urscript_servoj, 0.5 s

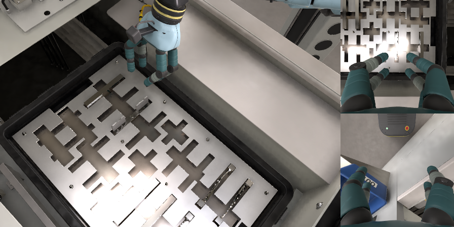R joints 111 19 -82 106 113 -98 0, 348 2 222, 0 0 -100, 0 100 0, 112, tips 19 -66 131, 19 66 131, -19 66 131, -19 -66 131. L joints -20 132 20 106 -78 69 -12, 508 392 201, 30 30 -90, 71 -71 0, 33, tips 19 25 131, 19 -25 131, -19 -25 131, -19 25 131. Torso joints 613. Camera 487 736 713, -5 -43 -90, -100 2 4
servoj([1.9294, 0.3275, -1.4268, 1.8459, 1.9719, -1.7187, 0.0015]) # right
rq_move(0) # right
set_thumb([0.019, -0.066, 0.131]) # right
set_index([0.019, 0.066, 0.131]) # right
set_middle([-0.019, 0.066, 0.131]) # right
set_ring([-0.019, -0.066, 0.131]) # right
servoj([-0.3454, 2.3034, 0.3477, 1.8415, -1.3698, 1.2008, -0.2012]) # left
rq_move(179) # left
set_thumb([0.019, 0.025, 0.131]) # left
set_index([0.019, -0.025, 0.131]) # left
set_middle([-0.019, -0.025, 0.131]) # left
set_ring([-0.019, 0.025, 0.131]) # left
set_torso([0.613])

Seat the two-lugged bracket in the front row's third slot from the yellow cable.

halt
